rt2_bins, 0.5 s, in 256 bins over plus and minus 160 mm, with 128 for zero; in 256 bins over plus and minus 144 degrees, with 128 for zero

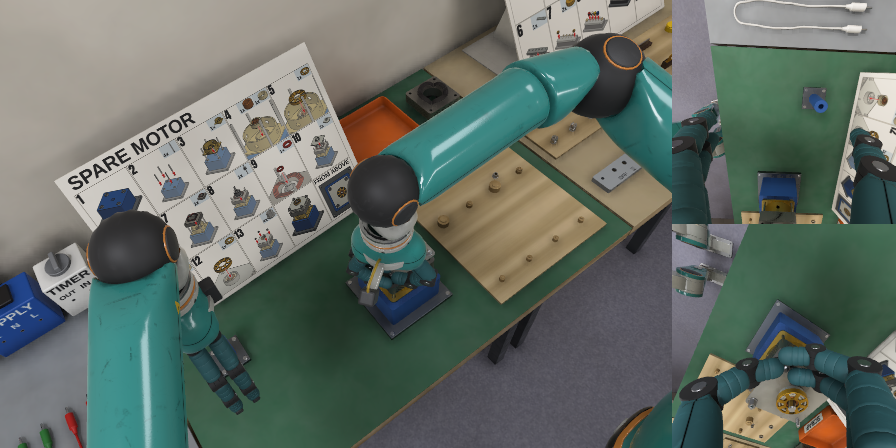R 499 -3 126, 6 -9 -99, 92 38 2, 0, tips 0 -9 129, 12 4 128, -12 10 132. L 596 225 172, 0 0 -100, 97 -25 0, 126, tips 0 76 146, 12 -74 147, -12 -74 147. Base. Camera 277 262 778, 44 -36 -82, -75 -65 -11

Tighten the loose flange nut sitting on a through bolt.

0 129 128 128 129 127 115 255 128 124 130 128 129 128 128 134 131 128 128 128 128 128 128 1 128 128 128 128 128 128 128 128 128 128 128 128
